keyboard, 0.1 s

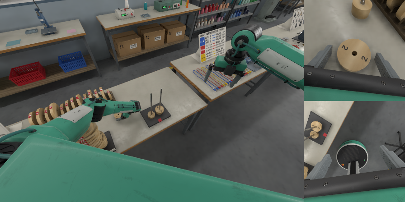R 325 403 420, -1 100 0, 95 0 -30, 110. L -284 875 516, -77 63 5, 6 0 100, 97. Base. Camera 1637, 0 80 60, 100 0 0

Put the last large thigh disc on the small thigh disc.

-
